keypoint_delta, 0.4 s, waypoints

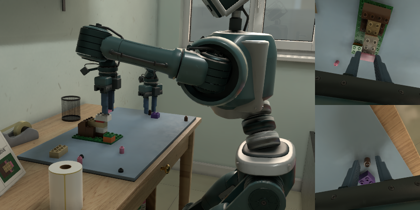R -20 417 1625, 0 100 0, 70 0 71, 36. L -165 323 1263, 0 100 0, 36 0 93, 31. Base. Camera 449, 1 23 97, 100 -4 0

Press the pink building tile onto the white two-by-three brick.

R500500500 L500504501486501471508501529 B500500500
